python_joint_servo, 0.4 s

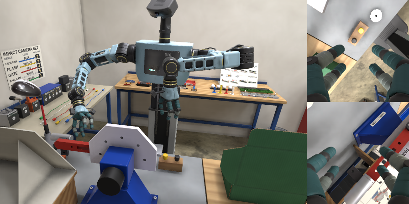R joints -42 71 13 114 -74 24 101, 445 -316 977, 62 51 -60, 12 69 71, 70, tips 19 -43 131, 19 43 131, -19 43 131, -19 -43 131. L joints 106 36 -103 115 -80 84 -66, 401 96 1112, 0 4 -100, -79 -61 -2, 43, tips 19 30 131, 19 -29 131, -19 -29 131, -19 29 131. Torso joints 823. Base. Camera 1203 191 1513, -90 -19 -39, -22 97 4
right.servo_j([-0.731, 1.234, 0.226, 1.986, -1.299, 0.413, 1.756])
right.gripper.move(0.070)
right.move_thumb(0.019, -0.043, 0.131)
right.move_index(0.019, 0.043, 0.131)
right.move_middle(-0.019, 0.043, 0.131)
right.move_ring(-0.019, -0.043, 0.131)
left.servo_j([1.851, 0.635, -1.792, 2.003, -1.398, 1.465, -1.154])
left.gripper.move(0.043)
left.move_thumb(0.019, 0.030, 0.131)
left.move_index(0.019, -0.029, 0.131)
left.move_middle(-0.019, -0.029, 0.131)
left.move_ring(-0.019, 0.029, 0.131)
torso.move(0.823)
base.move(0.000, 0.000, 0.000)

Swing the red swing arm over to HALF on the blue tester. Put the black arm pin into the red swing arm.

right.servo_j([-0.355, 1.129, -0.440, 1.985, -1.158, -0.298, 1.684])
right.gripper.move(0.071)
right.move_thumb(0.019, -0.043, 0.130)
left.servo_j([1.705, 0.706, -1.929, 2.104, -1.642, 1.312, -1.403])
left.gripper.move(0.046)
left.move_thumb(0.019, 0.031, 0.131)
left.move_index(0.019, -0.032, 0.132)
left.move_middle(-0.019, -0.032, 0.132)
left.move_ring(-0.019, 0.031, 0.132)
